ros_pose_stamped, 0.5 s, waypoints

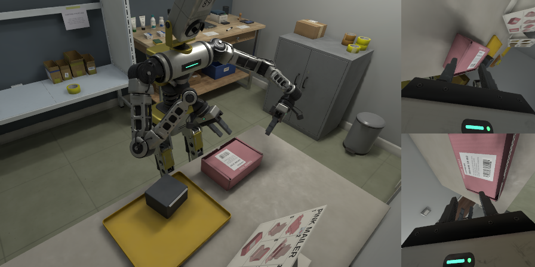R 394 -77 1043, 62 37 -69, -74 1 -67, 50. L 489 123 1001, 3 -76 -65, 27 -62 74, 50. Base. Camera 884 -741 1684, -54 57 -62, 70 71 4
right_pose: {position: {x: 0.3938, y: -0.0769, z: 1.0427}, orientation: {x: -0.692, y: 0.604, z: -0.123, w: 0.376}}
right_gripper: {position: 0.0500}
left_pose: {position: {x: 0.4890, y: 0.1234, z: 1.0005}, orientation: {x: 0.898, y: 0.129, z: -0.041, w: 0.419}}
left_gripper: {position: 0.0501}
base: {forward: 0.0000, left: 0.0000, turn_left: 0.000}

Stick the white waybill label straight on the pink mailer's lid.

finished: true
